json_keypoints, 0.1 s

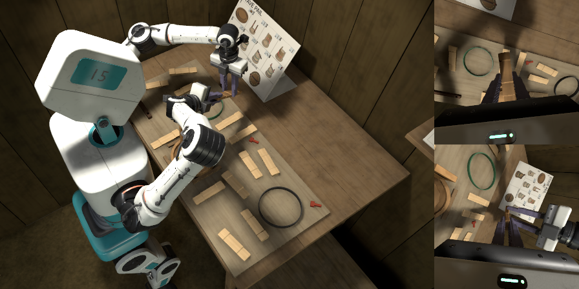R 486 49 266, 77 30 -57, 50 27 82, 10. L 561 81 228, 3 -4 -100, 40 -91 5, 32. Base. Camera 2 -705 1299, 30 47 -83, 84 -54 0
{"right": {"points": [394.3, 13.3, 334.5, 478.8, 45.3, 254.1, 493.8, 53.4, 278.7]}, "left": {"points": [557.1, 85.6, 347.9, 571.6, 56.6, 229.4, 550.4, 104.4, 226.7]}, "base": [0.0, 0.0, 0.000]}

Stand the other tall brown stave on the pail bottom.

{"right": {"points": [394.3, 13.1, 334.8, 481.7, 46.8, 259.2, 491.6, 52.1, 275.7]}, "left": {"points": [557.0, 85.6, 347.0, 574.8, 49.2, 229.0, 547.1, 111.6, 225.3]}}
